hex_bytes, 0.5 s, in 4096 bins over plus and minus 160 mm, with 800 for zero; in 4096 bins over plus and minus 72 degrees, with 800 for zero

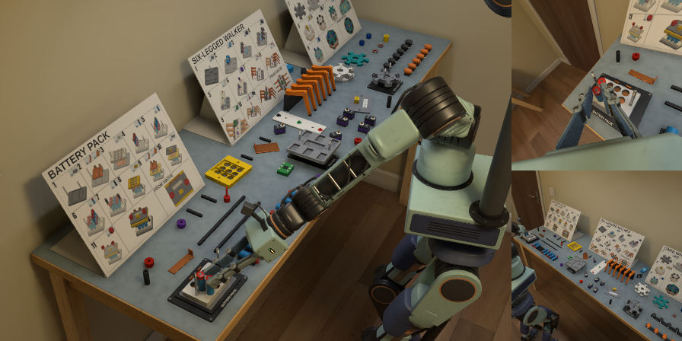R -87 1090 1015, -76 62 -20, -24 1 97, 21. Base. Camera 1173, 0 61 79, 100 -1 0

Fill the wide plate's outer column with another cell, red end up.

94F80B6DD7FA800805D8B800800800
